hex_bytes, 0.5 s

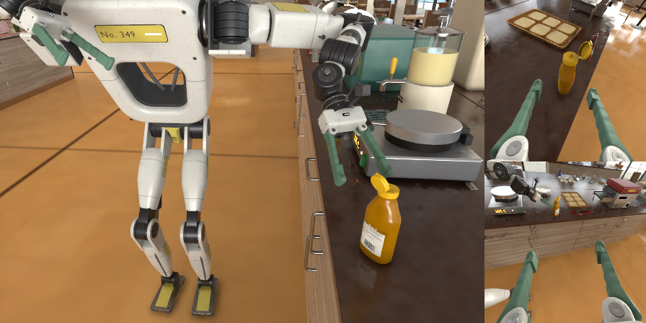R -355 141 778, 74 52 -42, -32 -27 -91, 124. L 255 368 628, 20 61 -77, -97 0 -25, 98. Camera 515, -1 47 88, 100 2 0

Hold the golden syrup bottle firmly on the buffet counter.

8017FF8018018007FF00080684CC53A227F664C35B
